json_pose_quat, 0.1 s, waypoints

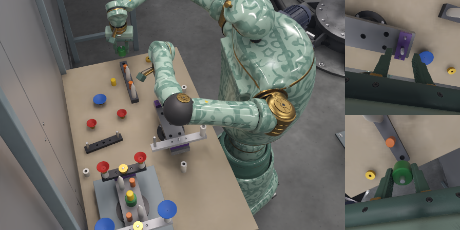R 519 -334 102, 0 0 -100, 99 -14 1, 35. L 384 -48 134, 0 0 -100, 14 -99 0, 40. Base. Camera 503 857 1223, -10 -59 -80, -99 16 1
{"right": {"position": [0.519, -0.334, 0.102], "rotation": [0.003, 0.754, 0.657, 0.001], "gripper": 0.035}, "left": {"position": [0.384, -0.048, 0.134], "rotation": [0.000, -0.998, -0.069, -0.001], "gripper": 0.040}, "base": [0.000, 0.000, 0.000]}

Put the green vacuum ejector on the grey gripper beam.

{"right": {"position": [0.511, -0.312, 0.153], "rotation": [0.002, 0.754, 0.657, -0.001], "gripper": 0.025}, "left": {"position": [0.419, -0.033, 0.155], "rotation": [0.004, -0.998, -0.070, -0.001]}}
